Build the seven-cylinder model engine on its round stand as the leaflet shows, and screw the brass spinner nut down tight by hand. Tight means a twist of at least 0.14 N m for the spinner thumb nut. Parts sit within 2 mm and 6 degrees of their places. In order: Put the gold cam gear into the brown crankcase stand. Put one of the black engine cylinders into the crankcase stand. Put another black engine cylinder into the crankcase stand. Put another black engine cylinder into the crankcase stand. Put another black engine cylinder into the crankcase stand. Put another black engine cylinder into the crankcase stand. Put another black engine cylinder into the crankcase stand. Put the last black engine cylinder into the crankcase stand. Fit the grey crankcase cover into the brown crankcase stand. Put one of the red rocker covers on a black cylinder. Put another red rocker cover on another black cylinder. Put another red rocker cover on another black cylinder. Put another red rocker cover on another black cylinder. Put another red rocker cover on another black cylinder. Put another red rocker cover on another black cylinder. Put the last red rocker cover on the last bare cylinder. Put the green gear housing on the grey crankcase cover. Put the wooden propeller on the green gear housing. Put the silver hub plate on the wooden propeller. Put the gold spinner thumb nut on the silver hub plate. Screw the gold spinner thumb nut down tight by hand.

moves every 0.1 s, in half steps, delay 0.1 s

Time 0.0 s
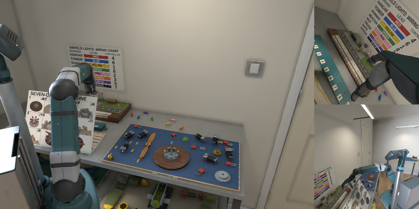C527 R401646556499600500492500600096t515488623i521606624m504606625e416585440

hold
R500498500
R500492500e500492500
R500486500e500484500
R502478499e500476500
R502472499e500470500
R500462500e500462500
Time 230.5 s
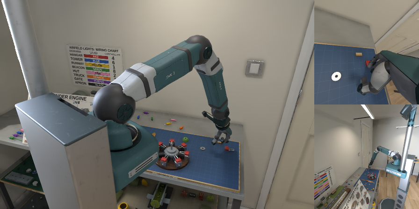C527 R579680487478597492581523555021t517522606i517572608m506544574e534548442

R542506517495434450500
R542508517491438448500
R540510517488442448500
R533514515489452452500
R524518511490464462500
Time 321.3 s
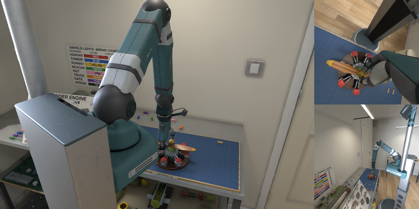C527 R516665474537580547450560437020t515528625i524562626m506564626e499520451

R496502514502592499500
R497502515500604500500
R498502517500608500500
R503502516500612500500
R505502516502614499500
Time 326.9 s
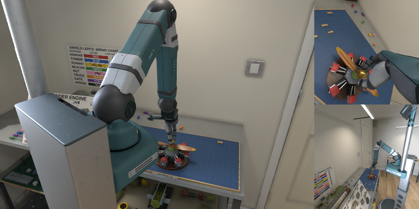C527 R517665477508596474522523595038t515520624i524573625m506573625e504521450

R495510497516484479500
R499508498
hold
hold
R500500500500500500500
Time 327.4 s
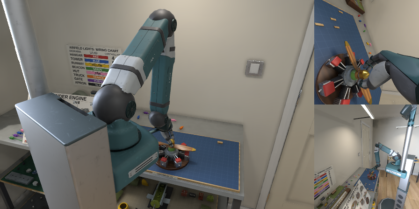C527 R517667476535594499502500600038t515520624i524573625m506573625e505529455

Rt500506500i500495500m500494500
Rt500512500i500489500m500488500
R501500502t500512500m500488500
Rt500510500i500490500m500493500
Rt501508497i500500499m500498498
Rt502521492i499495497m499492495
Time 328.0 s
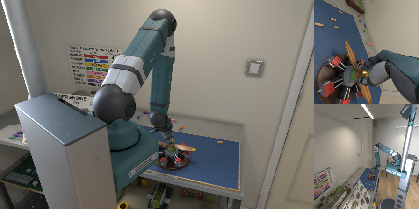C527 R517667476535594499502500600021t515528625i524563626m507564626e505529455

Rt504532486i498489495m499486493
R501500502m499486493
Rt503532486i498486495m499484493
hold
R501498504501502502500
R503498503502510509500i498486496
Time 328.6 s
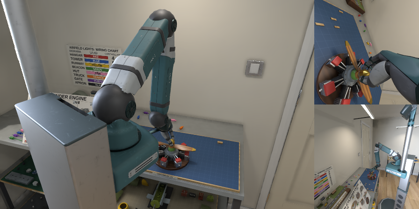C527 R517668476535594499502501600018t515531624i524563624m506564625e505529455

R505498503503520516500
R507498505503530523500
R508498504504538527500
R510498502508544529500
R510498500511546530500
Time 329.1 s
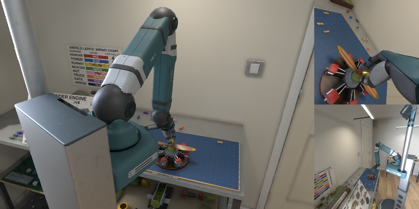C527 R516668476520598496521500598018t512530624i524561624m506564625e506527453

R510498500513548528500
R509498498513548528500t509532486i497489496m500483493
R509498498516546526500
R509500495517544524500
R509500495518540522500t513532487
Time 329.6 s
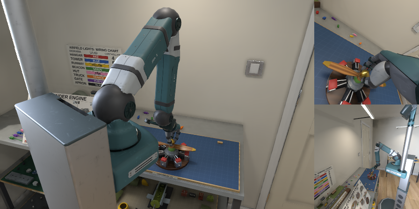C527 R517667476495600504557500582016t508531623i525561625m506564625e508527452

R506500495516536520500
R506500495515530516500t515531487i496487495
R506500495514526514500
R503500497509516508500
hold
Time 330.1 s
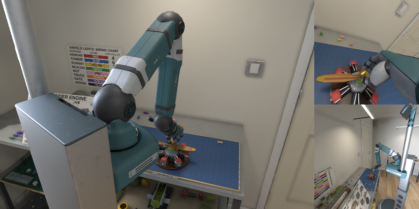C527 R517667476483596523579500561016t508532623i524562625m506563625e511530452

R503500500501502502500t516531487i497486494m499484493
hold
Rt513523492i498489496m499488495
Rt505508498i500496499m500496498
Rt500499500i500501500m500501500
Rt500497500i500503500m500503500
Rt501496500i500505500m500505500
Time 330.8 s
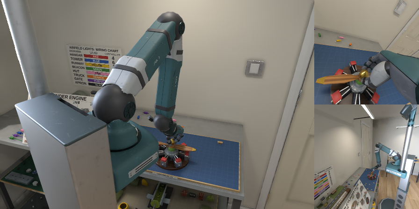C527 R518667476483596523580500561019t507529623i524564625m506564625e511531452

Rt505490500i500511500m500511500
Rt507489501i500508500m500507500
Rt506493501
R499500498497496497500t503499501
R497498503485470484500
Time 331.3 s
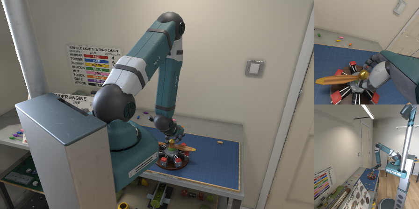C527 R518667476483596524580500560040t514518624i524573625m506573625e511531452

R495498507470444470500
R494496508467428460500t501501500
R491498508472426456500
R491500505478424454500
R490502503483430454500
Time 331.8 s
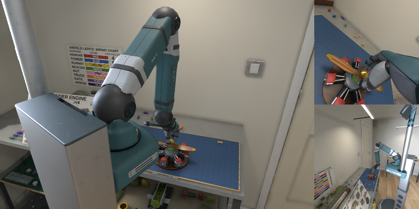C527 R517667476508600498539499592038t515520624i524573625m506573625e507527452

R492502499490454469500
R496502498497482487500
hold
hold
R498500501
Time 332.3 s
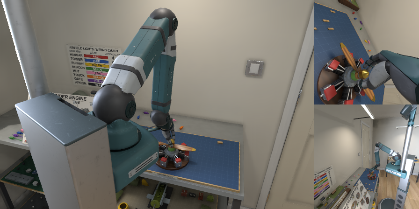C527 R517667476527596497512500599038t515520624i524573625m506573625e505528454

hold
Rt500506500i500495500m500495500
Rt500512500i500489500m500489500
Rt500512500i500489500m500489500
Rt500510500i500489500m500490500
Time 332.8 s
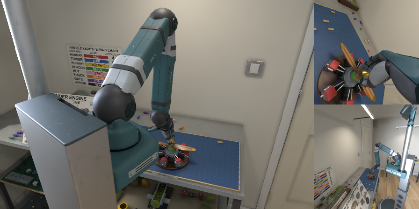C527 R517667476527596497513500599025t515527625i524567625m506566625e505528454

Rt501507497i499500499m500500499
Rt502520492i498495497m500494496
Rt504532486i497489495m499489493
Rt503531487m499488494
Rt503532487i498485495m499485494
hold
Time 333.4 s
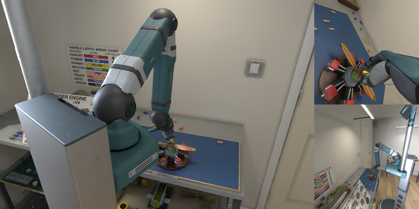C527 R517668476527596496513500599019t516531624i523564624m506564624e505528454

hold
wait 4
R503498503502508506500
R504498505502516512500
R505498503504524517500t502531486m500485493
R507498502506530521500
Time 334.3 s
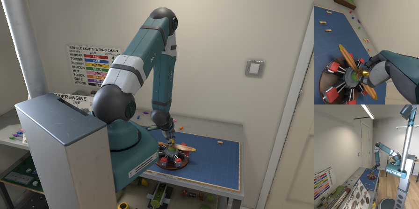C527 R517668476523597496518500598018t515530624i523563624m506564625e505527453

R507498502508534522500
R508498501508536522500
R510498500511536522500
R509498498512536521500t508532487i498489496
R509498498514536520500
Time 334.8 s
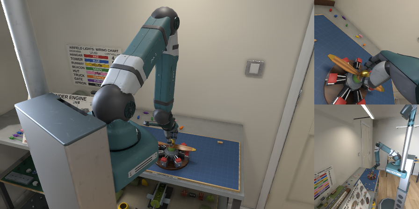C527 R516668477501600499547500588017t509530623i523561624m507564624e507527452

R510498497512534518500
R509500495512532518500t512533486
R509500495513530515500
R508500494511526514500
R506500495509522511500t515532487m498483493
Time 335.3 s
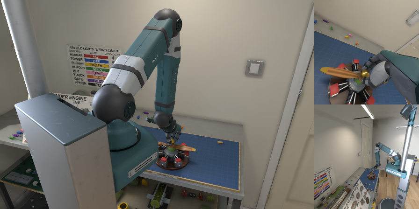C527 R517668477488599511568500573017t507531623i524560624m507565624e509528452

R507500496506514508500
Rt517531487i497489496m499482493
hold
Rt518531487
Rt514523492i498491497m500487495
Rt505508498i499497499m500495498
Rt500499500i500501500m500501500
R507498499500502500500t500497500i500504500m500503500
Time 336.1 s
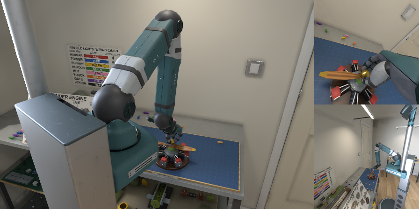C527 R517668476485598516573500569016t507532623i525561625m505565625e510529452

R506494498t500496500i500505500m500505500
R504490499t505485500i499514500m500514500
R502484499t508484501m501509501
R502472496499498498500t507490501
R502456493497496497500t504498501
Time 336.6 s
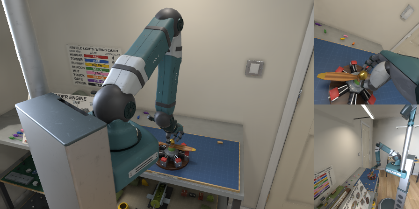C527 R518666476485598516573500568042t511518623i524574625m505577625e510527451

R507440486494490492500
R510430481489482486500
R514430476486476483500t501501500
R513436474485474481500
R511452478486480486500
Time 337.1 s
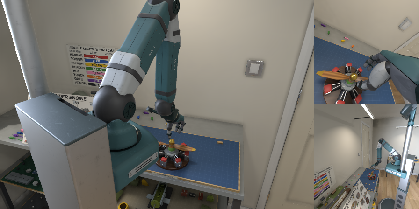C527 R520651472493599508565499576046t515516624i524577625m506577625e505511440

R507468484491486492500
R505484493495494497500
hold
hold
hold
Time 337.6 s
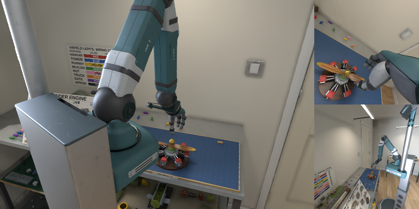C527 R522644469500600500556500583046t515517624i524577625m506577625e501504432

hold
hold
hold
hold
hold
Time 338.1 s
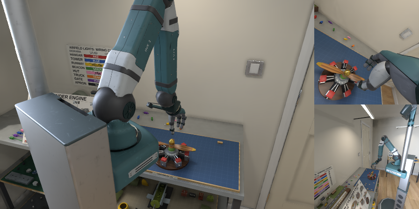C527 R522644469500600500556500583046t515517624i524577625m506577625e501504432

hold
hold
hold
hold
hold
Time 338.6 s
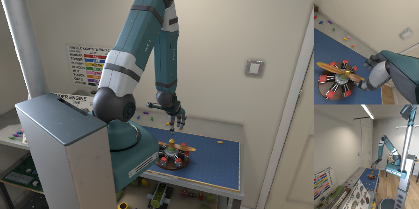C527 R522644469500600500556500583046t515517624i524577625m506577625e501504432

done
